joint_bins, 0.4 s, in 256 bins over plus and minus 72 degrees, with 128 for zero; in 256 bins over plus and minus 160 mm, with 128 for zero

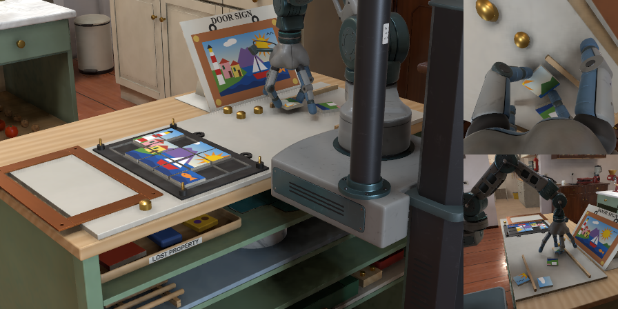R joints 46 -27 40 95 0 45 76, 575 -262 842, 0 0 -100, -9 -100 0, 51, tips 0 -34 157, 100 0 155, 0 36 157, -99 0 155. Torso joints 588. Base. Camera -838 1086 1493, 72 -58 -38, -64 -77 -2

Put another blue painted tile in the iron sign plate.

128 126 122 131 128 131 122 56 128 128 128 127 128 129 128 129 128 129 128 128 128 128 128 128
